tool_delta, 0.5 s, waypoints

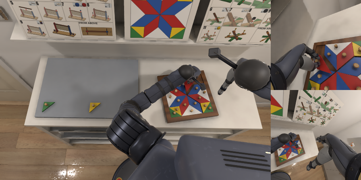R 339 592 312, 0 100 0, 65 0 76, 96, tips 15 -12 123, 21 106 124, 4 106 125, -13 107 122, -28 104 102. L 339 985 511, 0 100 0, -73 0 -68, 6, tips 15 -34 125, 24 -54 126, 7 -56 126, -10 -41 63, -22 -39 57. Base. Camera 1057, 2 91 41, 100 -3 0

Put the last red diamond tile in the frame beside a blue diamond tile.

R501499500 L507493518501500500494t499496499i499502499m500504498r500500500l500500501 B500500500
